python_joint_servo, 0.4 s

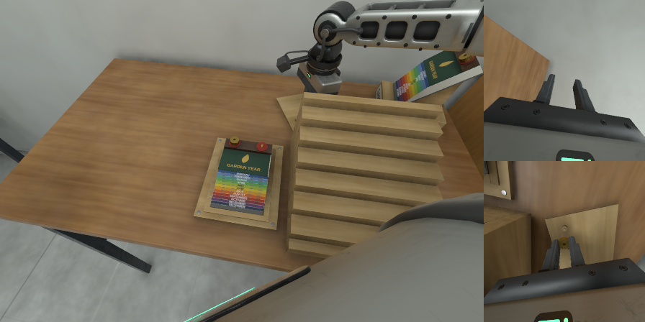R joints 88 64 -103 93 -92 75 -53, 450 -359 46, 0 0 -100, 99 -13 0, 19. L joints 111 66 -134 116 164 39 -154, 568 278 194, 96 -15 -23, 23 -4 97, 36. Torso joints 484. Base. Head -23 55. Camera 106 -28 446, 53 -22 -82, -39 -92 0
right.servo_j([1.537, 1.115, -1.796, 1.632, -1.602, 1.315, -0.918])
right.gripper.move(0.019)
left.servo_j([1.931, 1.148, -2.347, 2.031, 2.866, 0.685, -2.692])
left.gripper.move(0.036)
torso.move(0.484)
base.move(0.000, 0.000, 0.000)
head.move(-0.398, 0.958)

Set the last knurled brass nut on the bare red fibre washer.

right.servo_j([1.608, 0.972, -1.797, 1.588, -1.552, 1.371, -1.172])
right.gripper.move(0.000)
left.servo_j([1.929, 1.148, -2.347, 2.031, 2.863, 0.686, -2.691])
